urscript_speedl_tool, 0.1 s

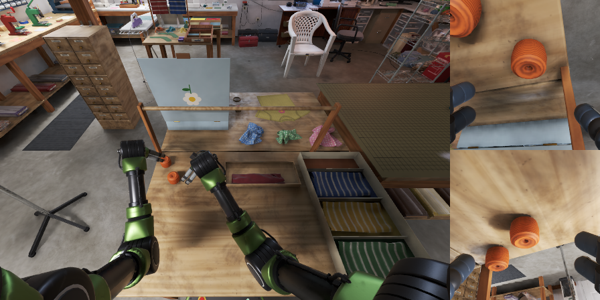R -154 661 465, -50 85 18, -34 0 -94, 85, tips 0 -52 145, 12 50 147, -12 50 147. L -348 662 561, 20 85 49, -93 0 38, 84, tips 0 51 146, 12 -50 147, -12 -50 147. Base. Head 0 48. Camera 811, 0 74 67, 100 0 0

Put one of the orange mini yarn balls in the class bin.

speedl(in_tool([0.027, 0.000, 0.042, 0.00, 0.00, 0.00]), a=5) # right
rq_move(84) # right
set_thumb([0.000, 0.000, 0.000]) # right
set_index([0.000, 0.000, 0.000]) # right
set_middle([0.000, 0.000, 0.000]) # right
speedl(in_tool([0.026, 0.000, 0.042, 0.00, 0.00, 0.00]), a=5) # left
rq_move(84) # left
set_thumb([0.000, 0.000, 0.000]) # left
set_index([0.000, 0.000, 0.000]) # left
set_middle([0.000, 0.000, 0.000]) # left
set_base([0.000, 0.000, 0.00])
set_head([0.00, 0.00])
